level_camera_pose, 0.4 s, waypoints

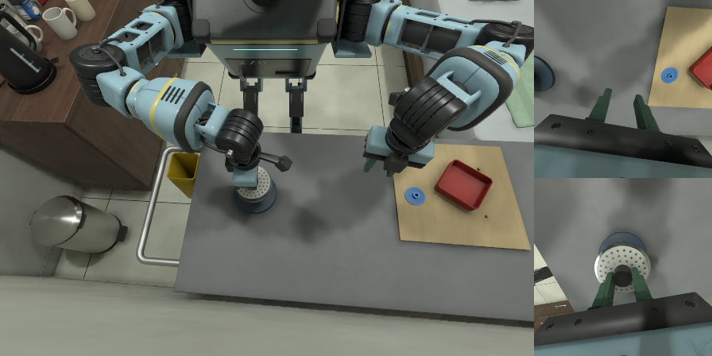R -68 603 252, 0 100 0, -4 0 -100, 29. L 227 535 245, 0 100 0, 97 0 -26, 40. Base. Camera 709, -4 92 39, 100 5 0
R483651313500600500496500400029 L557634311500600500597500474040 B500500500

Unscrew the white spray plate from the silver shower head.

R483651313500600500541500409000 L557634311500600500597500475040
